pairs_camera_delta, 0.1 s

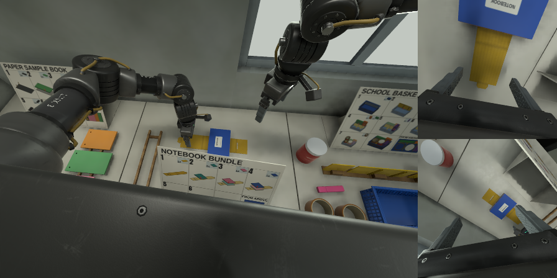R 195 -100 539, 1 47 88, -72 62 -33, 110. L -87 -18 818, 0 47 88, -12 88 -46, 96. Base. Head 9 62. Camera 782, 0 -47 -88

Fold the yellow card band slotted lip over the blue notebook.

R: position x=-1 y=+4 z=+20 rotation rx=+0.5 ry=+4.5 rz=+8.4 | L: position x=+0 y=+0 z=+0 rotation rx=+0.0 ry=-0.1 rz=-0.1 | base forward=+0 left=+0 turn_left=+0.0
